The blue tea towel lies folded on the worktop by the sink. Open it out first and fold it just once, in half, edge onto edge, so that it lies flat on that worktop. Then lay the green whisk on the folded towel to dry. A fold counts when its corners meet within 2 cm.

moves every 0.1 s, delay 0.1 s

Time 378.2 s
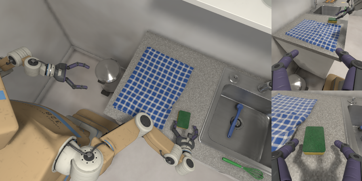C573 R568749278522557579596501472089t500447646i500552647e504702273 L438716336589546499499500400092t500555646i500446647e330711345

R512501488484505503500
R513500490483506502500e493511492
R513498495483507500500
R512497501483507499500e491513489
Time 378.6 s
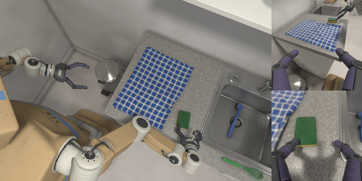C573 R574751273523575562594499467089t500447646i500552647e502706270 L438716336589546499499500400092t500555646i500446647e330711345

R509497509485507497500
R506498516487506495500e490515485
R502501520490505493500e489516480
R501504516494504487500e486520470
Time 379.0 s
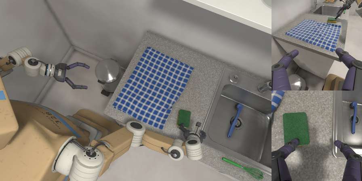C573 R578750275530586541591487460089t500447646i500552647e497712264 L438716336589546499499500400092t500555646i500446647e330711345

R502503506500501480500e481524456
R499499495506496477500e480523443
R495491488510493479500e483516434
R494482485511492483500t500501501e489507427 L500499499
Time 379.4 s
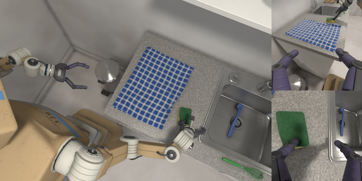C573 R579750278553575539583463459089t500447645i500552647e489722241 L438716336589546499499500400092t500555646i500446647e330711345

R494472485512493487500e496496426
R488468492512491492500e501486430
R477471502511488497500e504479438
R465478509510485503500e505475445
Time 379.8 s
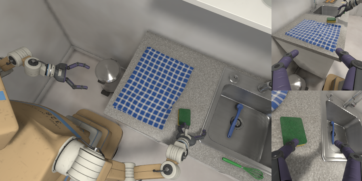C573 R577741274558561553581457461088t500447646i500552647e489720219 L438716335589546499499500400092t500555646i500446647e330711345

R456487513509483508500e507472452
R448494513507482512500e508470458
R447499510504483515500e508472467
R446502506503485516500e508473473
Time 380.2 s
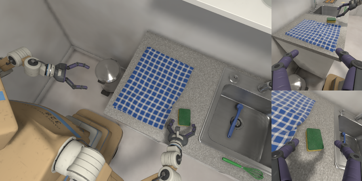C573 R559737280539559571592469475088t500447646i500552647e491710199 L438716335589546499499500400092t500555646i500446647e330711345

R451503503501487516500e508476479
R456503500500489514500e508479485
R466501499500491511500e507484490
R475500499500494508500
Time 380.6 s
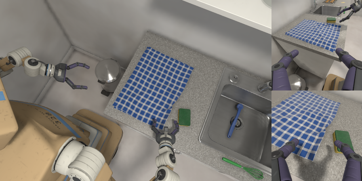C573 R538740282511564576599492493088t500447646i500552647e493700190 L438716335589546499499500400092t500555646i500446647e330711345

R486499499500497505500
hold
R499497499500499500500
hold
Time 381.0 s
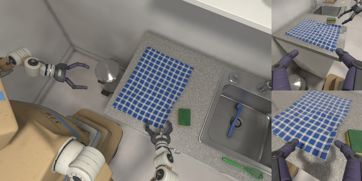C573 R531740281502565576600500498088t500447646i500552647e494698188 L438716335589546499499500400092t500555646i500446647e330711345

hold
R499500500i500499500 L501502496500501500500t500497500
R499501499t500504500i500493500 L504506492500502501500t500493500i500506500
R499503498i500496500 L507511487500504502500i500504500
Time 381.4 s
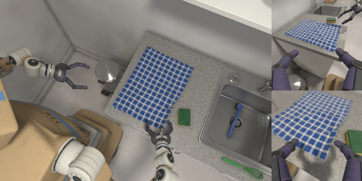C573 R531740281501565576600500498088t500447646i500552647e494698188 L438716335589546499498500400091t500554646i500446647e330712345

R498505498t500511500i500488500 L509515483501505502500t500490500i500511500
R498506498i500488500 L511517481501506502500i500511500
R498506498t500508500i500488500 L511517481500506502500t500494500i500511500
R498506498t500505500i500488500 L511516483500505502500t500496500i500512500
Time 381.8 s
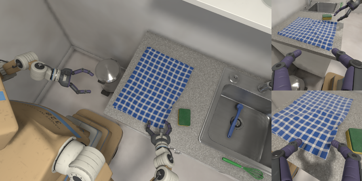C573 R531743281501565576600500498068t500457646i500541647e493698188 L443722329587549493492501400071t500544646i500456647e334715341

R498507499t500509500i500488500 L512516483500505502500t500495500i500512500
R498506499t500512500i500488500 L513516484501506502500t500489500i500512500
R499506499t500505500i500495500 L513516484501506503500t500488500i500513500
R499506499t500506500i500495500 L513516484500505503500t500488500i500513500
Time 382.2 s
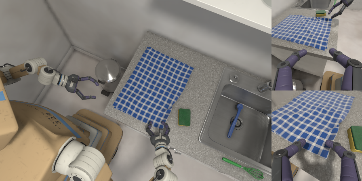C573 R530746280501565576600500498041t500469647i500526647e492700189 L449731321584552485483501402046t500534646i500471647e341717337

R499506499t500506500i500495500 L514516484500505502500t500495500i500506500
R498505499i500495500 L514516484500505502500t500494500i500506500
R499505499t500506500i500495500 L514516486500504501500t500494500i500506500
R499506500t500506500i500495500 L516515486
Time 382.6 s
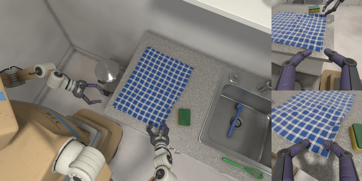C573 R531749280501565576600500498029t500475647i500521647e491701189 L455738314581555479475500403027t500524646i500481647e347718334

R499506500t500506500i500495500 L518515484t500494500i500506500
R499506500t500506500i500495500 L519516483501500500500t500494500i500506500
R498506499t500506500i500494500 L519516483t500494500i500506500
R498506499t500506500i500494500 L517516485t500494500i500506500
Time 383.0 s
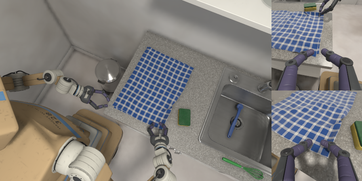C573 R531753280501565576600500498016t500483647i500515647e491702190 L464745308580555478474500403012t500517646i500488647e353720327

R498506499t500506500i500494500 L514517488t500494500i500506500
R499506500t500506500i500494500 L509519492t500494500i500505500e508500493
R499505500t500506500i500494500 L505520495t500494499i500504499
R499504500t500506500i500495500 L502518499t500494500
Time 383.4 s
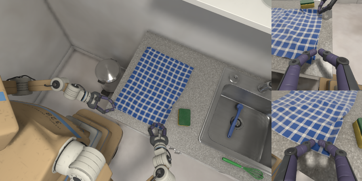C573 R531756280501565576600500499004t500489647i500509647e490703190 L469752304580555478474500403000t500510646i500494647e356720324

R499503500t500505498i500494497 L500514501t500496498i500507497
Rt500508496i500488494 L498507501t500494497i500512495
Rt500510495i500485493 L498502500t500492496i500514493
Rt500511495i500484493 Lt500491496i500514493
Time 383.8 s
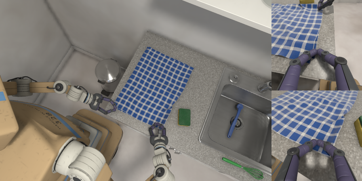C573 R531757280501565576600500498000t500494646i500506646e490703191 L470759304581555478474500403000t500508646i500495647e356720323

hold
L499499499
Ri500484492 L499500500
L499502501
L499503501
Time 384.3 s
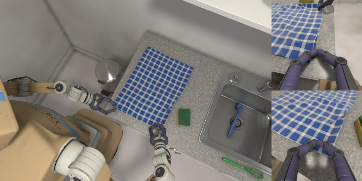C573 R531757280501565576600500498000t500494646i500505647e490703191 L470759304581555479474500403000t500507646i500496647e356720323

L499502500
L499502499i500515493
L499503500
R499499499
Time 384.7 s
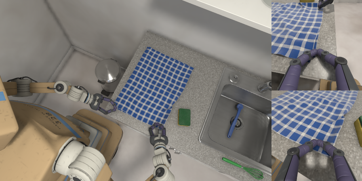C573 R531757280501565576600500498000t500494646i500505647e490703191 L470760304581555479474500403000t500507646i500496647e357720323

L499503500500500501500
L499502500
hold
hold
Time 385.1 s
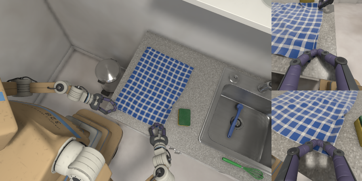C573 R531758280501565576600500498000t500494646i500505647e490703191 L470760304581555478474500403000t500507646i500496647e357720323

hold
R499500500
R499501500 L498501500
R499501500
R498500499
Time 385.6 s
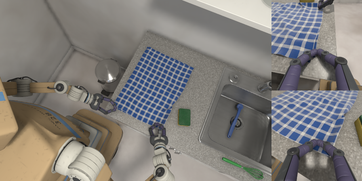C573 R531758280501565576600500498000t500494646i500505647e490704191 L470760304581555478474500403000t500507646i500496647e357720323

R498499499
R498499499
R499500500 L499502499
hold
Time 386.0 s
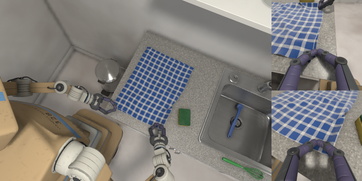C573 R531759280501565576600500498000t500494646i500505647e490704191 L470760304581555478474500403000t500507646i500496647e357720323

R499500500
R500500499
R501500498
R502500497
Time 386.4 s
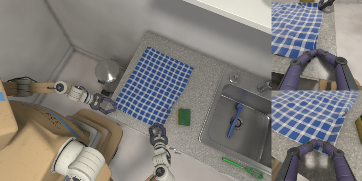C573 R531759280501565576600500498000t500494646i500505647e490704192 L470760304581555478474500403000t500507646i500496647e357720323

R502499497
R503499497
R503500497
R503500497
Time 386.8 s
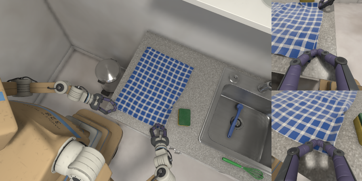C573 R532759279501565576600500498000t500494646i500505647e491703192 L470760304581555478474500403000t500507646i500496647e357720323

R503499497
R503499497
R503499497 L498502500
R502499498
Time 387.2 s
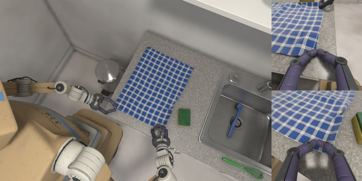C573 R534759278501565576600500498000t500494646i500505647e492703192 L470760304581555478474500403000t500507646i500496647e357720323

hold
R500499499
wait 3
R499497499
R499493499
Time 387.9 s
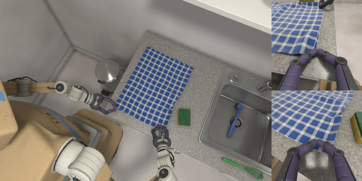C573 R535759278501565576600500498000t500494646i500505647e492702191 L470760304581555478474500403000t500507646i500496647e357720323

R499490500
R498487500
R499485500
R499483499t500508497i500488495 L498501500
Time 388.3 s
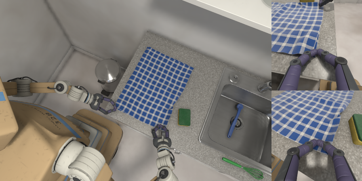C573 R535756278502565576600500498000t500494646i500505647e492702191 L470760304581555478474500403000t500507646i500496647e357720323

R501483497500503500500t500510496i500485493 L498498500
R504483495501507500500t500510495 L498494500
R507480493501512499500t500507497i500489495 L498490499
R510477490501515499500t500500499i500498498 L497487499t500494497i500511495
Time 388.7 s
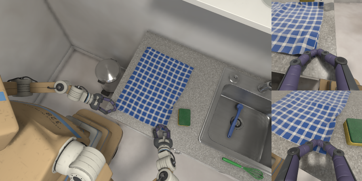C573 R536750277505565576600500494000t500494646i500506647e491700189 L470760304580555478474500403000t500507646i500496647e357720323

R512476488501516499500t500495500i500505500 L496486501t500492496i500514493
R513476488501517500500t500495500 L493486505500499499500
R514477489501517500500t500495500i500506500 L490483508t500495497i500509495
R514479489501516499500t500496500i500505500 L487479510499499498500t500500499i500500498
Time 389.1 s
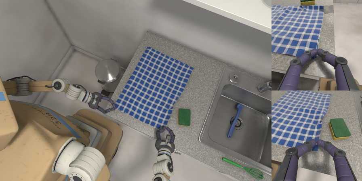C573 R542741272523564573596499471002t500490646i500509647e485700185 L469754305581555479475500403000t500507646i500496647e355720324

R514481488501516499500t500497500 L485478512499498498500t500506500i500491500
R514483488501516499500t500497500i500503500 L484480512499498498500t500505500i500492500
R515484488501517499500 L484481513500497498500t500510501i500487501
R516485488501517499500t500497500i500503500 L483482514500496498500t500505500i500493500e486498510
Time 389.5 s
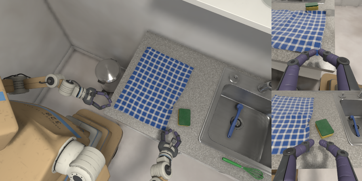C573 R548733267539563567587499450011t500486646i500513647e482700184 L463746310583553480477500403005t500512646i500490646e350721327

R517486489501517499500 L482483515499496499500t500510500i500488500
R517488489501517499500t500497500i500504500 L481483515499496498500t500505500i500495500
R518488489501517499500 L481484516500495498500t500511500i500488500
R518488488501516499500t500497500i500503500 L482486515500495498500t500505500i500494500
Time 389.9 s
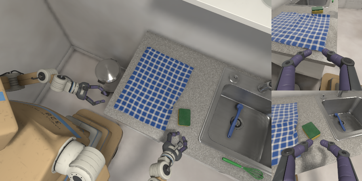C573 R557728262557561555570499429019t500482646i500517647e483701185 L455739317585551486484500401027t500522646i500479647e341720331

R519489488500517498500i500502500 L482486517500495498500t500511500i500488500
R519490488500517498500t500497500i500503500e507524527 L481486517500495498500t500505500i500495500
R519491488500517498500e506545554 L481488517500495499500t500512500i500488500
R519492489501516499500t500497500i500503500e509544566 L481489518500495499500t500505500i500495500
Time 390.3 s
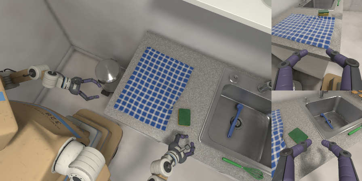C573 R566724256569560541551499414025t500479646i500520647e485710196 L448733324587549492491500400047t500532646i500468647e334720333

R520494489500516499500e512527555 L480489519500496498500t500512500i500488500
R520495488500517499500t500498500i500503500 L478490519500496498500t500505500i500495500
R516495490500514499500i500502500 L482492516499496499500t500509500i500490500
R510496492500510500500 L487495512500497499500
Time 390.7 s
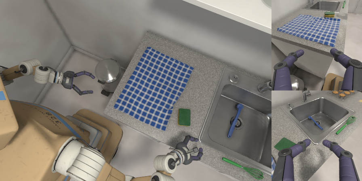C573 R574722252577558526533499405030t500477646i500523647e488717210 L441730332588547497497500400067t500543646i500459647e327718336

R505498495e503502509 L493497507
hold
hold
R498498500
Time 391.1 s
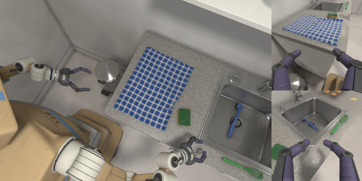C573 R577721250579558519524500403031t500476646i500524647e490718213 L438729335589546500500500400078t500548646i500453647e324717336

R498499500 L498500500
R499504501e498508506 L498505500e501507497
R499512501e499518510 L498513500e503518494
R499519500e498525512 L499520500e504526492
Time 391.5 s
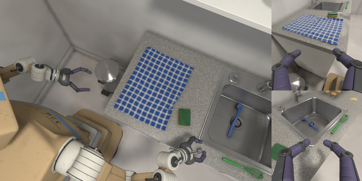C573 R577723250579558519524500403032t500476646i500524647e489719214 L438730335589546499499500400078t500548646i500453647e324718336

R499523499e496528511 L499523499e503527492
R498520499e498525509 L499519499e503525495
R498514499e504519505 L498514499e504521498
hold
